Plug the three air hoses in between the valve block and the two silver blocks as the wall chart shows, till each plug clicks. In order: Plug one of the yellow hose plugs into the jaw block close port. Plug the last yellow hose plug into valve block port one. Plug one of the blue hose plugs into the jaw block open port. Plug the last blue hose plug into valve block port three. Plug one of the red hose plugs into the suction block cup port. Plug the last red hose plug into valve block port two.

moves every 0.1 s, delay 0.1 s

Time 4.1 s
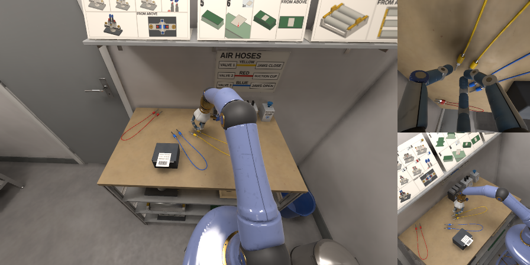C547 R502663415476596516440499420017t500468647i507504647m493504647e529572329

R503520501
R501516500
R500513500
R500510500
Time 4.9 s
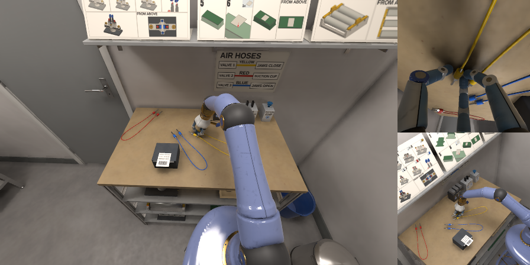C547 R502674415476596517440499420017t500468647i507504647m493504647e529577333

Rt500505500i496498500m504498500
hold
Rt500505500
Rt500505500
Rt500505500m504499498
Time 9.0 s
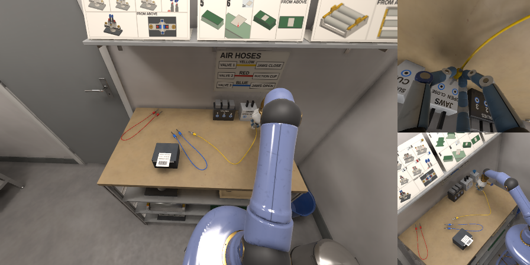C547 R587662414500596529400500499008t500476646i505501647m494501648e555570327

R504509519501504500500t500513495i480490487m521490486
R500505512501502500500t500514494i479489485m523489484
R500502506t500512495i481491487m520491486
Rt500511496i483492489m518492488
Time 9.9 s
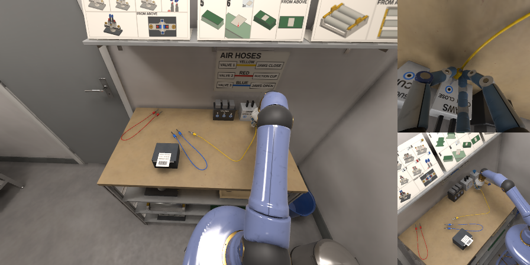C547 R590666421502595530400501505007t500476646i505501647m494501648e556579333

R497498509499499500500
R497498510
R499499510
R500500507
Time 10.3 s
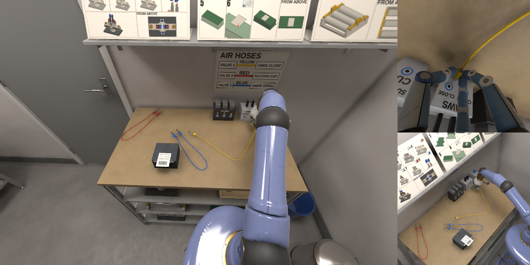C547 R588665425502596529400501504007t500476646i505501647m494501648e556582335

R501500506
R501500506
R500499507
R500499506
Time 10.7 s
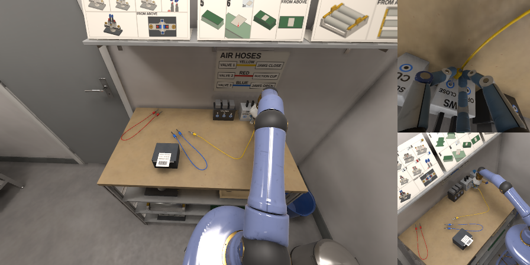C547 R589665428502596529400501504007t500476646i505501647m494501648e557586336

R500499506
R501499506
R501500506
R500500506t500511495i482491488m519491487
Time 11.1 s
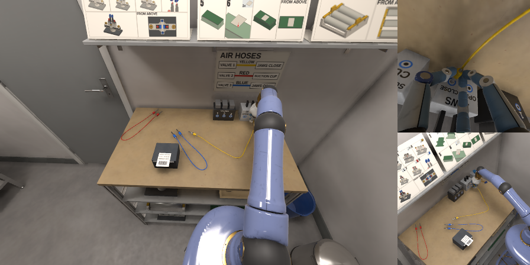C547 R589665430502596529400501504007t500476646i505501647m494501648e558590338

R500500504t500513495i480490487m521490486
R500500502t500514494i479489485m522489484
hold
hold
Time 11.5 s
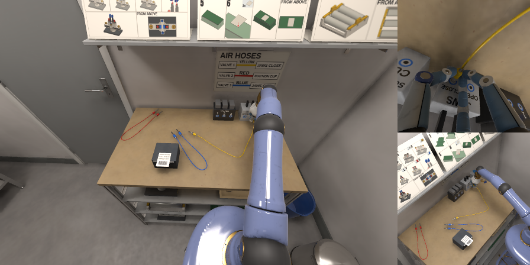C547 R589665432502596529400501504007t500476646i505501647m495501648e559592339

Rt500492499i503504500m497504500
Rt500494499
Rt500494498i502503500
Rt500493500m500501499
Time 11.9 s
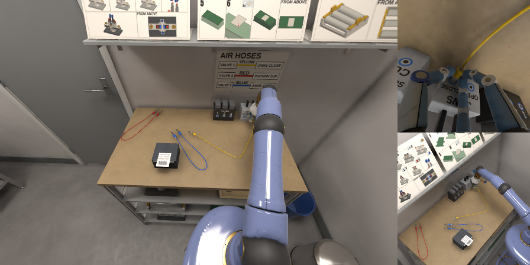C547 R589665432502596529400501504014t500471645i507503647m492503647e559592339

Rt500497501i499500499m501500499
Rt500498502
Rt500501502
hold
hold
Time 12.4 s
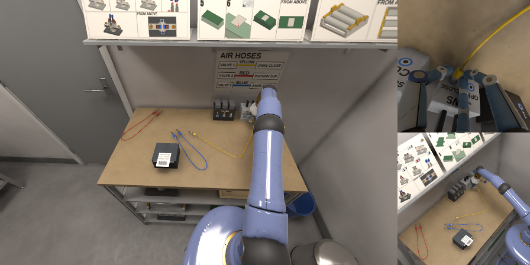C547 R589665432502596529400501504017t500468647i507504647m492504647e559592339

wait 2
R500501499505499499500
R500503497510499498500
R499502496512499498500
R500502496513499498500e496473487
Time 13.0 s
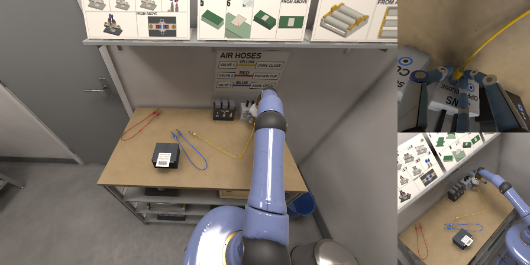C547 R589666432503593536400502503017t500468647i507504647m492504647e557586336

R500502497510499498500e498482491
R500501498506500498500
R500501499
hold
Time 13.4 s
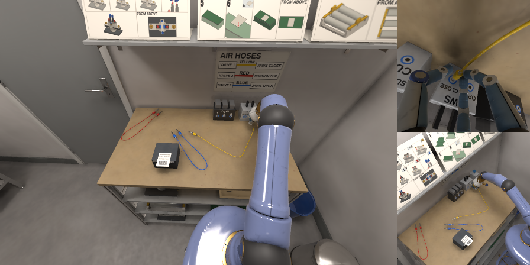C547 R589666431505587549400504502017t500468647i507504647m492504647e557578332

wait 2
Rt500505500i496498500m504498500
hold
Rt500505500
Rt500506500
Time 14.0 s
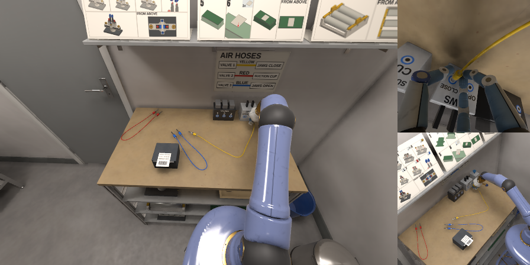C547 R589666431505587549400505502013t500472647i507503647m493503648e557577332

Rt500505500
Rt500501499i496499498m504498498
Rt500512494i481490487m519490487
R500500502t500524487i469483472m532482472
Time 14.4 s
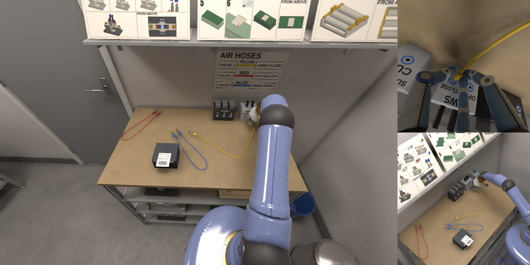C547 R589666431505587549400505502011t500475647i506503648m493503648e557577332

R500500504t500532482i462479460m539479460
R500500506t500530483i463480461m537480461
R500500508i463481462
R500499509
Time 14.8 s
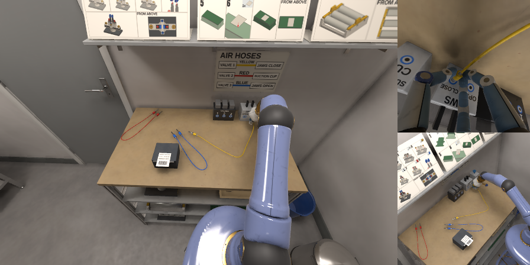C547 R589667432505587549400504502006t500477645i505501646m496502646e557579333

R500500511
R500500511501499500500
R500500511
R500500511
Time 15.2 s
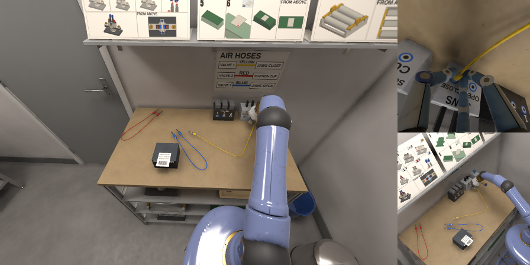C547 R589667435505587549400504502006t500477645i505501646m496502646e557582334

hold
Rm535480463
R499499507
R499499506
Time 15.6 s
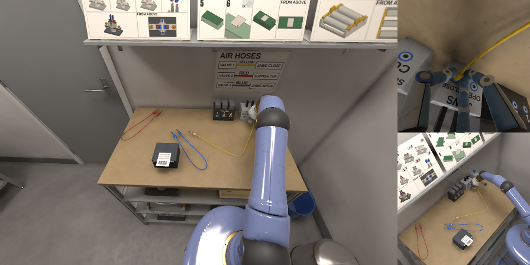C547 R589667436505587549400504503006t500478645i506501647m497502646e557583336

R499499505
R499499503
hold
hold
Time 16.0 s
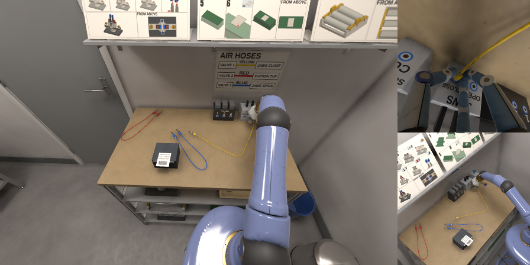C547 R589667435505587549400504503006t500478645i506501647m497502646e557582335

Rt500511494i476488481m522488482
Rt500484499i501503500m497502500
Rt500484499
Rt500483499m497503501
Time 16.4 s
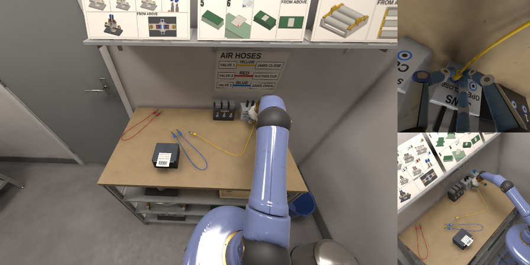C547 R589666435505587550400504502011t500471644i507501647m495501646e557582334

Rt500495501m496504502
Rt500505501m493504503
Rt500510501m491505503
Rm489505503
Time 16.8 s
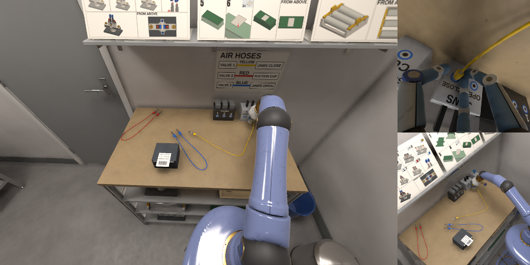C547 R589667436505587550400504502019t500464645i509504647m495504646e557582334

Rm488505504
Rt500502500m486504504
Rm486504505
Rm485503506
R499498502m486502506
R498495500m486501505
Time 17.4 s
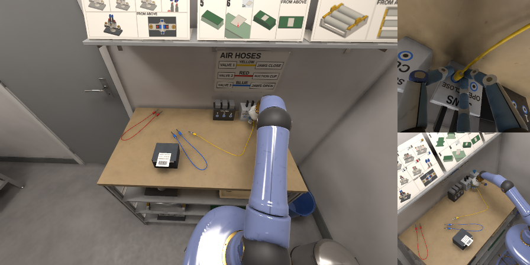C547 R589667435505587550400504502016t500470645i508504647m493505647e557582334

R498491496499498500500m488500504
R496484489499496500500m491499502
R492478482498495500500m498499499
R481478478497492501500t500499501m507499497
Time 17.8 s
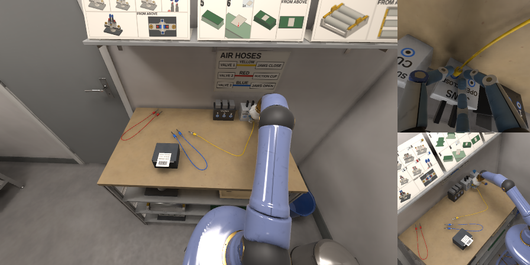C547 R588663433503587549400504499021t500470645i507504647m483504651e557578332

R469481478497490501500m509500496
R457487480496489501500t500498501m508500497
R446491484495488500500
R442495487495487500500e477488493
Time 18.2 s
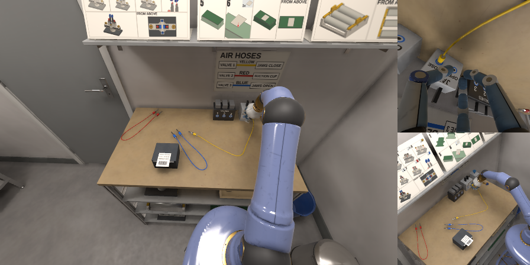C547 R575655424496589546401503485017t500469646i507504647m491504647e554566325

R441497487496487500500m501500500e477490494
R441499487496487500500e479492494
R441500487496487500500e480494496
R440499487496487500500e479496496
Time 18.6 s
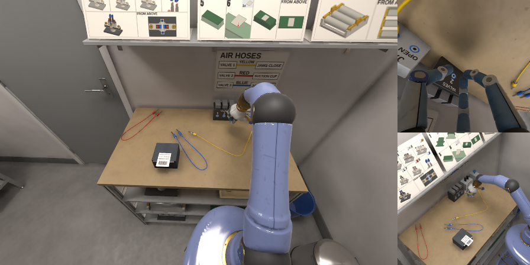C547 R550654419489591539406503467017t500468646i507504647m492504647e544561321

R440499486496488500500
R441499486496488499500
R443498488496488499500
R446499488496488499500
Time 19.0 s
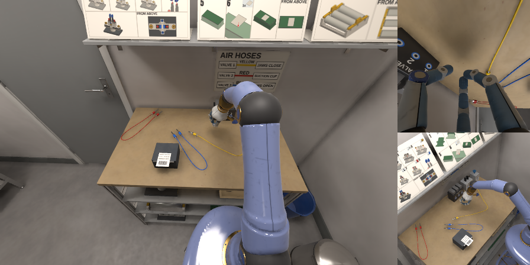C547 R524654413483593532414501450017t500468646i507504647m492504647e535560319

R451501488496489499500
R461505490497489499500
R470510494498490500500
R481513496498493500500
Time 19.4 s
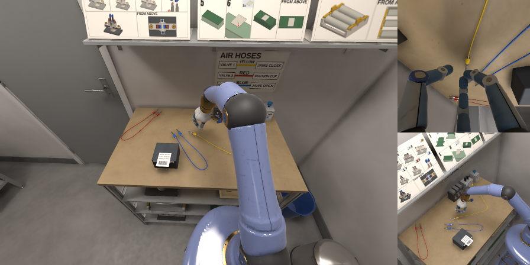C547 R503654408480595523423500436017t500468646i507504647m492504647e528561320

R491514498498495500500
R497510499499497500500
R500505500500498500500
hold
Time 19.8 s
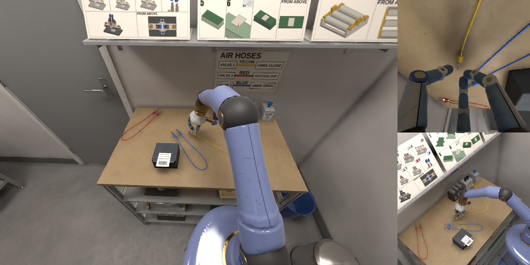C547 R497660407479596519429499430017t500468646i507504647m492504647e526565323

hold
R501503500500498500500
R501508501500494500500
R502513502500490500500e502509509
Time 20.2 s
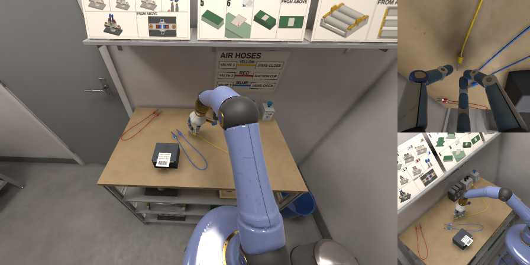C547 R497661407479596519431499428017t500468646i507504647m492504647e526565323

R503517502500487500500e503512511
R502520501500488500500
R501520501500492500500
R500516501
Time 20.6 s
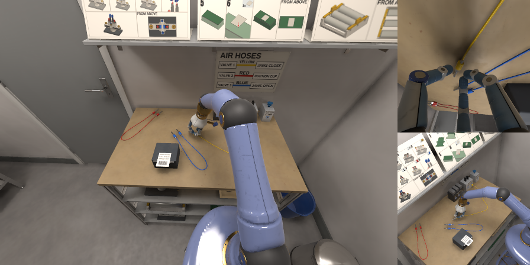C547 R497668408476596515444499417017t500468646i507504647m492504647e527570327

R500512500
R500508499
R500506499
hold
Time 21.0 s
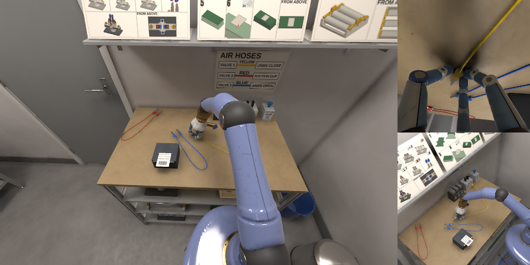C547 R497674408475596514446499416017t500468646i507504647m492504647e528573330

R499502500500499500500t500499501
hold
Rt500500502i501501501
Rt500502500i498499500m503499499
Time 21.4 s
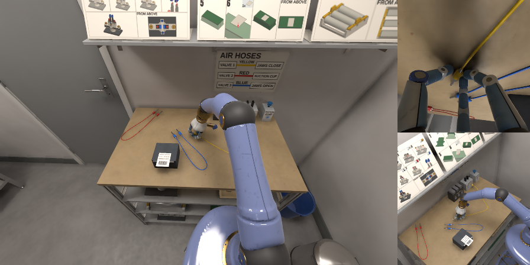C547 R497674408476596515447500415016t500469646i507504646m492504647e528573330

Rt500505500i497498500m504498500
Rt500505500
Rt500505500
Rt500505500m504499499
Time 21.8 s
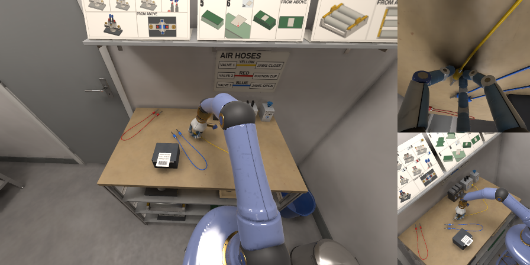C547 R497674408476596515447500415012t500473647i506503647m493503648e528573330

Rt500505500
Rt500502499i495498497m507498496
Rt500505498i491495495m511495494
R499501499t500508497i487493492m515493491
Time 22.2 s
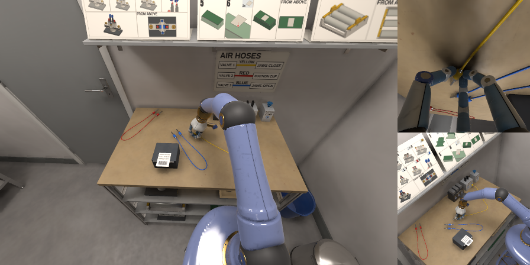C547 R497674408476596515447500415010t500475647i506503647m493503648e528573330

R499497500t500508497
R500493500t500508497
R500489500t500505498i491496495m511495494
R500487500
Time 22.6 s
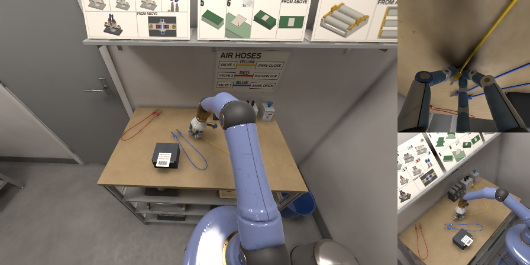C547 R497672408475596514447499415008t500476646i505502647m494502647e528573329

R500486500
R501486500
R501488500
R500490500
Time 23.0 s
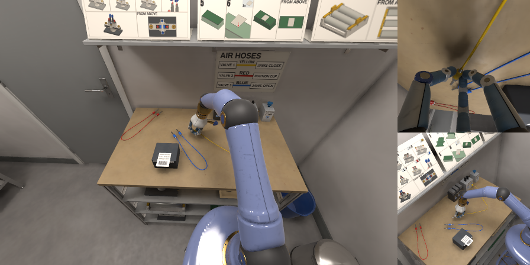C547 R497666408475596515447499415009t500475646i505502647m494502647e528570328

R499493500
R500496500
hold
hold
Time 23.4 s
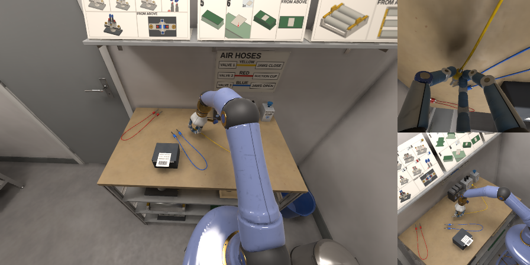C547 R497664408475596514447499415009t500475646i505502647m494502647e529569327

hold
R500495500500502500500t500509497i487494492m515493491
R501489500500506500500t500510496i485493491m516492490
R507486500500511500500
R516486502500517500500i485493490
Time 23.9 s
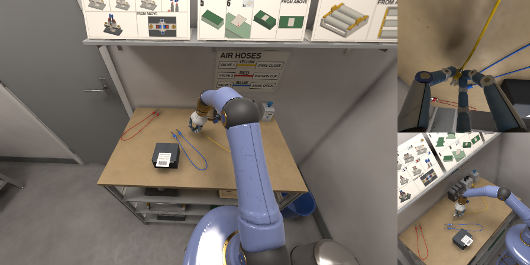C547 R497662408476596515443499418008t500476646i505502647m494502647e528568326

R528490504500524500500t500511496i484492490m517492489
R536496505501530500500t500512495i482491488m519491487
R542501505501533499500t500514494i480490486m521490485e496492492
R544503506500534499500m522489485e494496495
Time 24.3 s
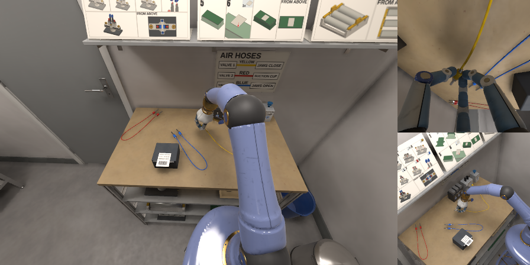C547 R509658409482596523419499442008t500476646i505501647m494501647e529563321

R542506510500532499500e494502501
R538508515500529499500
R529511520500524499500
R519513524501518499500
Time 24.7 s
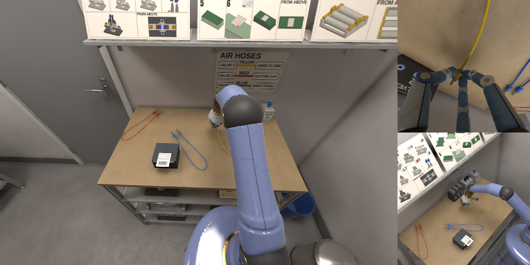C547 R528660413495596529401500486007t500476646i505501647m495501647e527564322

R510513523501511499500
R503510519500505499500
R500506511500502499500t500512495i482491488m519491487
R499503505t500509497i485493491m516493490
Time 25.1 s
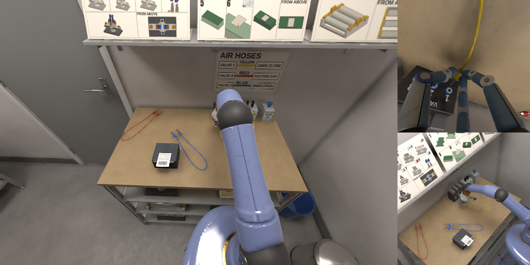C547 R533665421502596528400501504007t500476646i505501647m495501647e526573329

hold
R500500501501500500500
Rt500510496
hold
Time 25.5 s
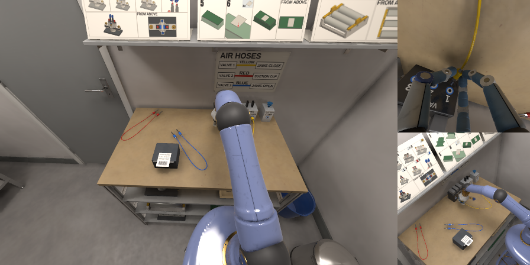C547 R533666423503596529400501505008t500476646i505501647m495501647e525575330

hold
R498499503
R496497506
R496497509
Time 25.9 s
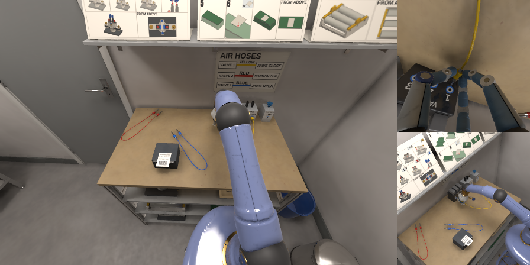C547 R533666424502596529400501505008t500476646i506501647m495501647e525575330

R497497510
R498498509
R499499508
R500499507
